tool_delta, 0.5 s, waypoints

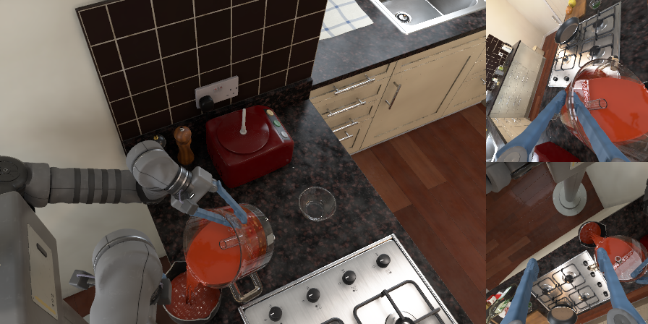R -140 821 212, 0 100 0, -3 0 100, 124. L 16 927 456, 77 61 -21, -64 68 -37, 4. Camera 1248, 2 83 55, 100 -3 0

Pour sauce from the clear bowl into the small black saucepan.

R500500500500500500500 L500499498499501499496
